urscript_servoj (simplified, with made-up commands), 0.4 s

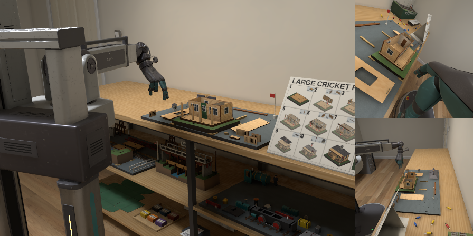R joints -5 88 81 -32 -104 115, 583 -58 145, 3 3 -100, -41 -91 -4, 93, tips 15 -10 122, 24 103 119, 6 105 123, -9 32 78, -18 32 70. Torso joints 715. Base. Camera -1057 -936 550, 87 42 -27, 42 -91 -5
servoj([-0.0787, 1.5408, 0.081, -0.5508, -1.8110, 2.0128])
rq_move(0)
set_thumb([0.015, -0.010, 0.122])
set_index([0.024, 0.103, 0.119])
set_middle([0.006, 0.105, 0.123])
set_ring([-0.009, 0.032, 0.078])
set_little([-0.018, 0.032, 0.070])
set_torso([0.715])
set_base([0.000, 0.000, 0.0000])

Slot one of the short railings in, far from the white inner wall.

servoj([-0.0770, 1.5408, 0.081, -0.5509, -1.8100, 2.0114])
set_middle([0.006, 0.104, 0.123])
set_ring([-0.009, 0.031, 0.078])
set_little([-0.018, 0.033, 0.070])
set_base([0.001, 0.092, 0.0020])
